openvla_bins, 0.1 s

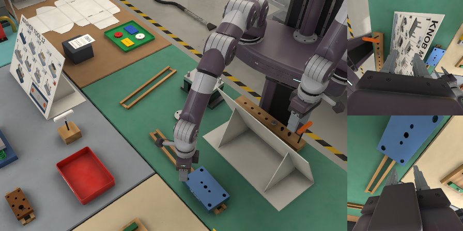R 37 197 1210, 0 67 74, -12 73 -67, 44. L 391 25 1090, 0 67 74, -77 47 -43, 44. Base. Camera 1974, 0 -67 -74

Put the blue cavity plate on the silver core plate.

127 128 130 128 128 128 121 114 133 120 128 123 123 120 128 128 128
